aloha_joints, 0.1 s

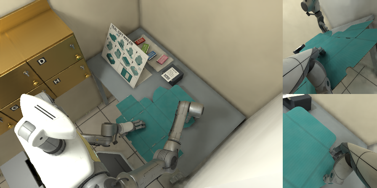R joints 44 12 -29 58 25 -78 28, 724 -154 854, -37 -1 -93, 93 3 -37, 50, tips 13 18 134, 25 85 135, 6 84 135, -11 84 131. L joints -16 13 -48 107 -28 -44 41, 388 41 774, 16 -12 -98, -94 27 -19, 104, tips 6 40 114, 25 -143 112, 7 -146 110, -11 -143 108. Torso joints 856. Base. Camera 184 -332 2146, 29 37 -89, 76 -64 -2
[-0.279, 0.227, -0.831, 1.866, -0.491, -0.764, 0.715, 1.00, 0.006, 0.040, 0.114, 0.025, -0.143, 0.112, 0.007, -0.146, 0.110, -0.011, -0.143, 0.108, 0.775, 0.207, -0.510, 1.020, 0.430, -1.367, 0.494, 0.49, 0.013, 0.018, 0.134, 0.025, 0.085, 0.135, 0.006, 0.084, 0.135, -0.011, 0.084, 0.131, 0.856, 0.000, 0.000, 0.000]

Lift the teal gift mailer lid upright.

[-0.253, 0.233, -0.840, 1.862, -0.427, -0.822, 0.701, 1.00, 0.006, 0.039, 0.114, 0.025, -0.139, 0.114, 0.006, -0.129, 0.120, -0.011, -0.143, 0.109, 0.715, 0.235, -0.481, 1.240, 0.402, -1.511, 0.539, 0.47, 0.013, 0.017, 0.134, 0.026, 0.083, 0.136, 0.006, 0.083, 0.135, -0.011, 0.084, 0.131, 0.855, 0.000, 0.000, 0.000]
